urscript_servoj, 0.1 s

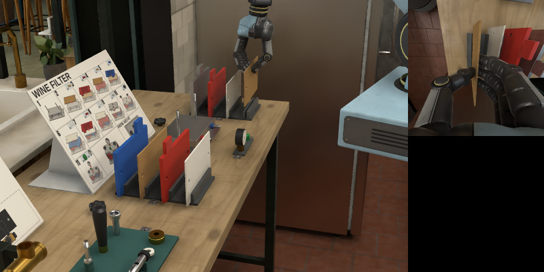R joints 27 43 -3 93 10 40 -55, 722 -348 165, 11 3 -99, 94 31 12, 0, tips 0 -11 175, 30 9 177, 0 9 177, -30 9 177. Torso joints 630. Camera -209 1205 684, 54 -74 -39, -81 -58 -2
servoj([0.4797, 0.7577, -0.0486, 1.6189, 0.1822, 0.6914, -0.9681])
rq_move(255)
set_thumb([0.000, -0.011, 0.175])
set_index([0.030, 0.009, 0.177])
set_middle([0.000, 0.009, 0.177])
set_ring([-0.030, 0.009, 0.177])
set_torso([0.630])

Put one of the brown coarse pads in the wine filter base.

servoj([0.4678, 0.6871, -0.0570, 1.6074, 0.1686, 0.7760, -0.9456])
set_thumb([0.000, 0.015, 0.159])
set_index([0.030, -0.005, 0.171])
set_middle([0.000, -0.005, 0.171])
set_ring([-0.030, -0.005, 0.171])
